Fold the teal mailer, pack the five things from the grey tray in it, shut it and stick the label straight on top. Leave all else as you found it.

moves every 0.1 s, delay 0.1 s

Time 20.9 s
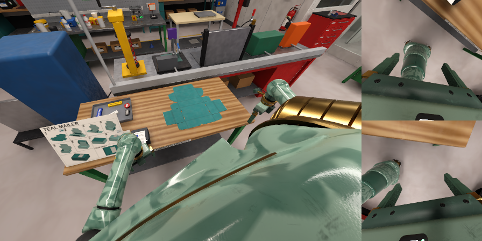C553 R612647362500600499580500559110e605582291 L450662300499600499580501559110e442608229 E463554

hold
L492489496
L479472489
L467457484
L462450480e499503493
L465454482e498500499
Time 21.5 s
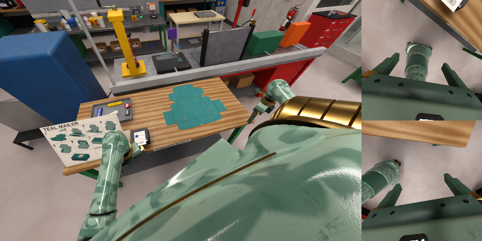C553 R612647362500600499580500559110e605582291 L440649295500600500580500560110e442610226 E463554

L472464489500500501500e466495499
L480473492e438488497
L480477490499500500500e430482496
L479475488e433475496
L473464485e422459495
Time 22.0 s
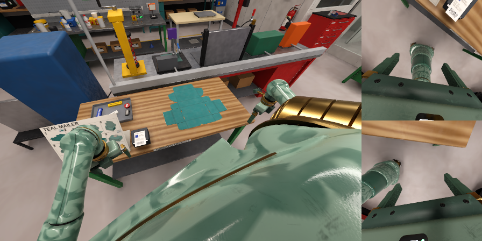C553 R612647362500600499580500559110e606582291 L428632289499600501580500559110e423606223 E463554

L465452481e414441492
R500499499 L460446478e420430487
L459445478e435427483
L459445478e450430479
L461446479
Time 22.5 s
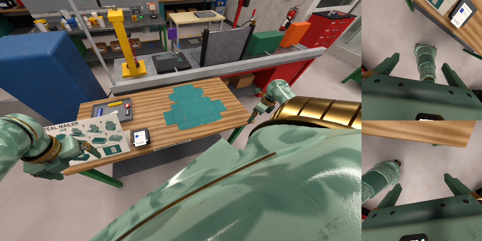C553 R612647362500600499580500559110e606582291 L409607280499600501580500560110e385578218 E463554

L467454483
L474464487499500499500e485463483
L486481493
L495493497
hold
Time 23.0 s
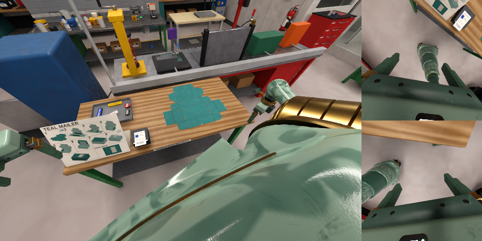C553 R612647362500600499580500559110e606582291 L396590274500600501580499559110e373556209 E463554

hold
hold
R497500501
R491501503500500501500
R481501507501500503500
R470502510501499505500
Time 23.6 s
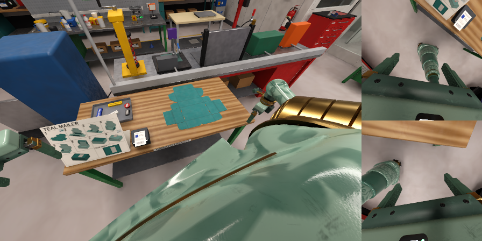C553 R611647362500600499581500559110e605582292 L396589274500600500580500560110e373555209 E463554

R460502513501499506500
R450500516501498507500
R439498518501498508500
R432495518501498509500
R423491518501497510500
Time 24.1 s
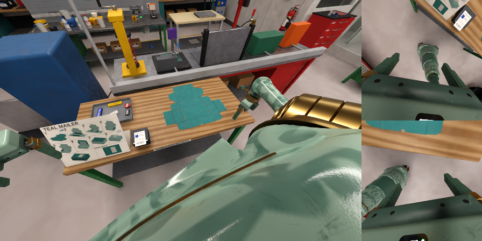C553 R591648369490600501579507561110e600585298 L396589274500600500580500560110e373555209 E463554

R417486516501497511500
R410480513501496512500e476503526
R407474509500495512500e475499528
R407469504499495511500e474496530
R407463498499494510500e473493531
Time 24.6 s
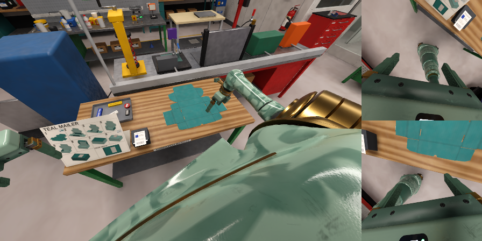C553 R549642378473596501573520565110e588587311 L396589274500600500580500560110e373555209 E463554

R410459491499494508500e473489531
R416456485499494507500e473485531
R425456479498494505500e474481529
R432456474498494504500e474477529
R442458470498494501500e476473527
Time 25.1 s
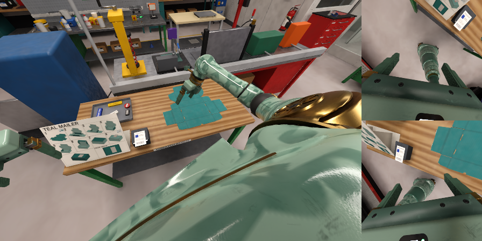C553 R503622374460592496563530572110e574581327 L396589274500600500580500560110e373555209 E463554

R452462467498495499500e478470525
R462465467499496497500e480467523
R472470467499498495500e483465520
R482475469499499493500e485464517
R490479472500501492500e489464514
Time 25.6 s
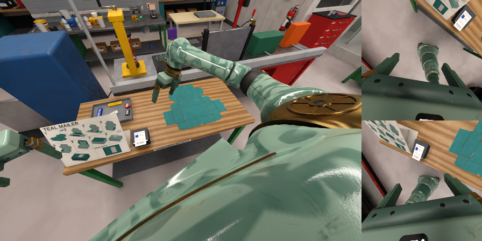C553 R476602357465593491557530576110e563565340 L396589274500600500580500560110e373556209 E463554

R497483475500503491500e490463512
R503486479500504491500e493464509
R508489483501505490500e494464507
R512491486501506490500e498468504
R515493489501507490500e498469503
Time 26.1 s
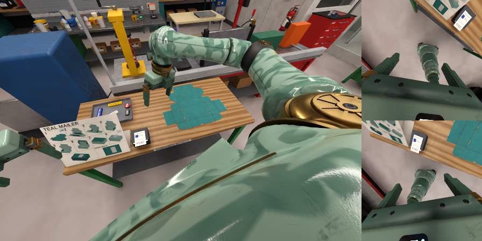C553 R475593346480598493566519573110e558546346 L396589274500600500580500560110e373555209 E463554

R515494492502507491500e500472501
R516496494502507492500e501476500 Le500501499
R514493496502506493500e500476499
R514497497501506494500e502484499
R512497498501505495500e503487499
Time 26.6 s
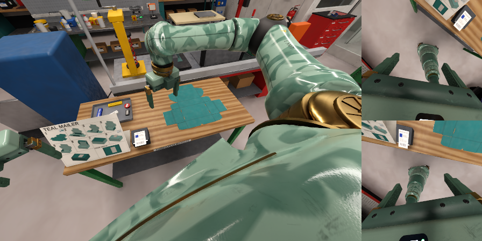C553 R482590342494600498576506565110e558532346 L396589274500600500580500560110e373556209 E463554

R509498499501504496500e501489499
R506499499e501493499
R503499499500501499500e500495499
Re501499500
hold
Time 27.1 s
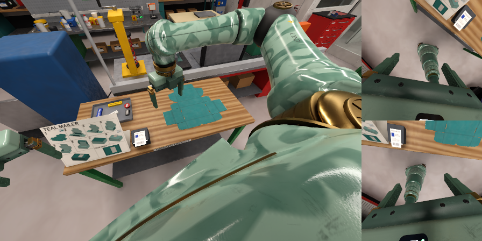C553 R487590341500600500580500560110e559527346 L396589274500600500580500560110e373556209 E463554

hold
hold
B501499499
B503494497
B506486494
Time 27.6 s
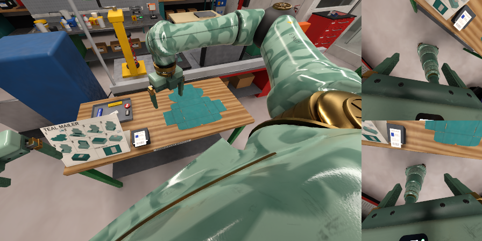C553 R487590341500600500580500560110e559528346 L396590274500600500580500560110e373556209 E463554

R502500502 B509477490
B513469485
B516461481
B519454478
B521448476
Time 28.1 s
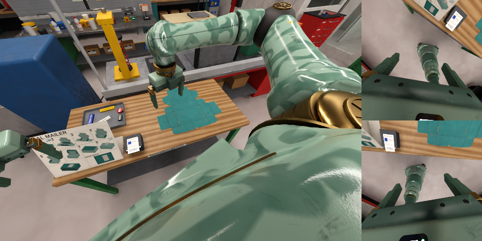C553 R487590341500600500580500560110e559528346 L396590274500600500580500560110e373556209 E463554

B523444474
B525439471
B526435469
B527433469
B527432468
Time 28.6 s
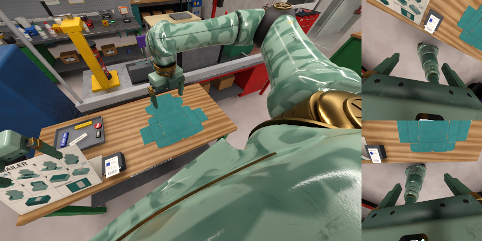C553 R487590341500600500580500560110e559528346 L396590274500600500580500560110e374556209 E463554

B527432468
B526435469
B525438471
B524442473
B522448476
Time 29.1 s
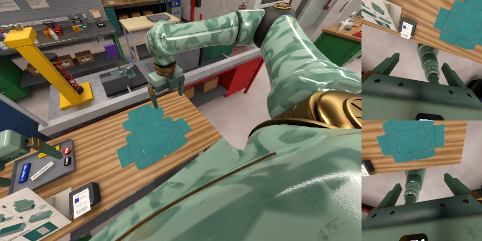C553 R487590341500600500580500560110e562528348 L396590274500600500580500560110e375556213 E463554

B520452477
B516460481
B514467484
B511476489
B507485493
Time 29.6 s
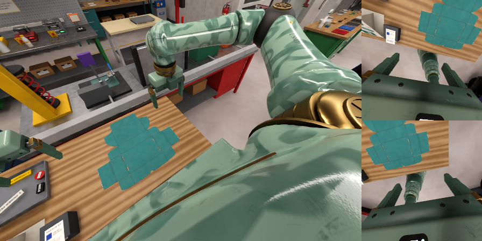C553 R487590341500600499580501560110e560528346 L396590274500600500580500560110e374556210 E463554

B503493497
hold
hold
hold
hold
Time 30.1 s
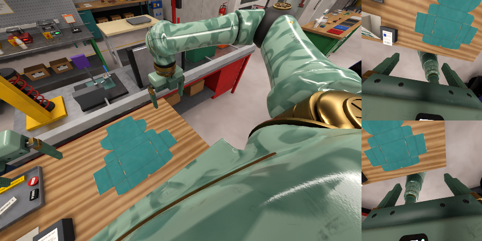C553 R487590341500600500580500560110e559528346 L396590274500600500580500560110e373556209 E463554

hold
hold
hold
hold
hold
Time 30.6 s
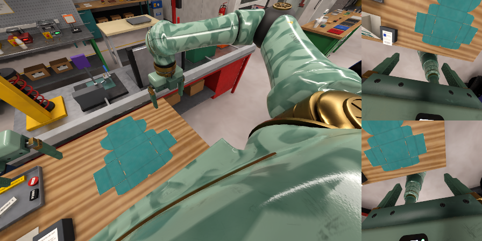C553 R487590341500600500580500560110e559528345 L396590274500600500580500560110e373556209 E463554

hold
E507499
E529496
E562491
E594487
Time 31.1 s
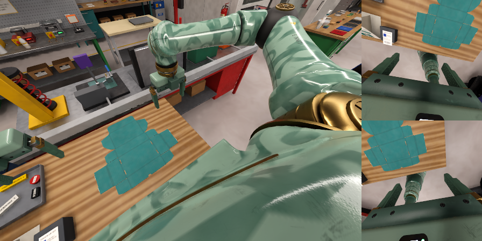C553 R490590341500600500582500557110e562528344 L398590277500600500582500557110e373556212 E465553

E612484
E611484
E590487
E557492
hold
